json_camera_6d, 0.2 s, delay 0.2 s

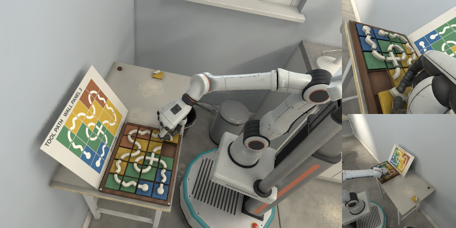R -8 105 1066, -17 65 74, -80 35 -49, 0, tips 25 52 155, 26 80 156, 9 64 89, -14 60 80, -31 59 73. Base. Camera 930, 11 -63 -77
{"arm": {"position": [-0.008, 0.105, 1.066], "rotation": [0.576, 0.674, -0.463, -0.800, 0.350, -0.487], "gripper": 0.000, "thumb": [0.025, 0.052, 0.155], "index": [0.026, 0.080, 0.156], "middle": [0.009, 0.064, 0.089], "ring": [-0.014, 0.060, 0.080], "little": [-0.031, 0.059, 0.073]}, "base": [0.000, 0.000, 0.000]}

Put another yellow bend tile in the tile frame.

{"arm": {"position": [-0.009, 0.112, 1.075], "rotation": [0.570, 0.670, -0.475, -0.809, 0.358, -0.466], "gripper": 0.000, "thumb": [0.026, 0.058, 0.152], "index": [0.027, 0.074, 0.153], "middle": [0.009, 0.064, 0.089], "ring": [-0.014, 0.060, 0.080], "little": [-0.030, 0.059, 0.073]}, "base": [0.000, 0.000, 0.000]}
